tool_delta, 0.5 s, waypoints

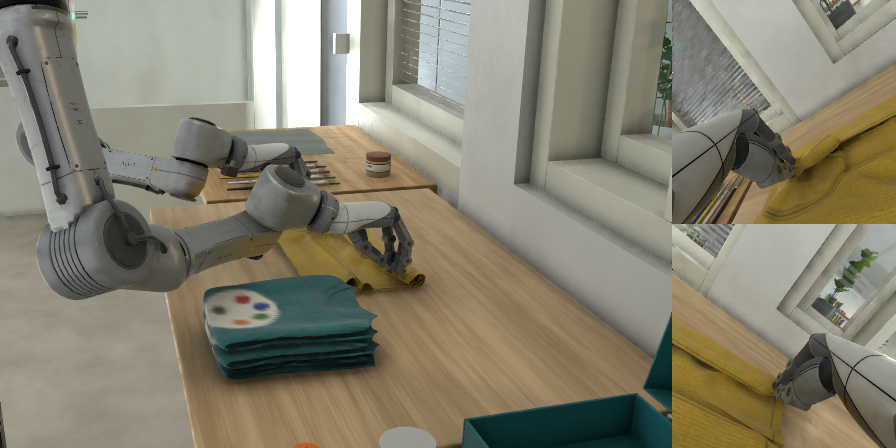R 95 493 1229, 43 89 13, 85 -45 26, 0, tips 18 45 134, 24 53 135, 6 51 133, -11 55 132. L -64 470 1503, 43 87 24, -77 49 -42, 0, tips 17 -41 135, 24 -55 136, 7 -55 136, -11 -51 131. Base. Camera 532, 0 33 94, 100 -1 0

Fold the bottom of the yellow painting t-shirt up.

R501497503499500499500t501516494i498492497m500499499 L500508505501500499500t503477491i497513494m499508496 B500500500
